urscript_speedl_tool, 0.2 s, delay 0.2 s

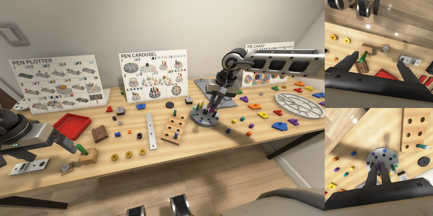R 238 350 369, 0 100 0, -97 0 24, 12. L -351 347 141, 0 100 0, -98 0 -21, 110. Base. Head -12 45. Camera 1269, 0 71 71, 100 0 0

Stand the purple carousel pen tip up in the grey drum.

speedl(in_tool([0.001, -0.004, 0.062, 0.00, 0.00, 0.00]), a=5) # right
rq_move(254) # right
speedl(in_tool([0.000, 0.000, 0.000, 0.00, 0.00, 0.00]), a=5) # left
rq_move(0) # left
set_base([0.000, 0.000, 0.00])
set_head([0.00, 0.00])
